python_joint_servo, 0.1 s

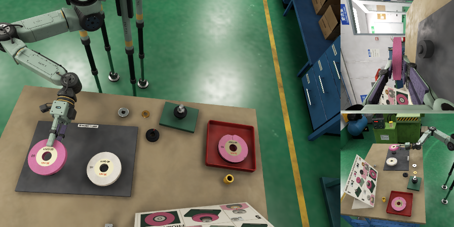R joints 49 95 -92 124 7 -67 3, 861 116 120, 99 11 -10, -10 -1 -99, 20. Torso joints 577. Camera 1104 543 951, -49 -5 -87, -22 97 7
arm.servo_j([0.858, 1.654, -1.612, 2.160, 0.126, -1.177, 0.047])
arm.gripper.move(0.020)
torso.move(0.577)

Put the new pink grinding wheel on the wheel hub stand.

arm.servo_j([0.825, 1.666, -1.605, 2.197, 0.109, -1.212, 0.064])
arm.gripper.move(0.000)
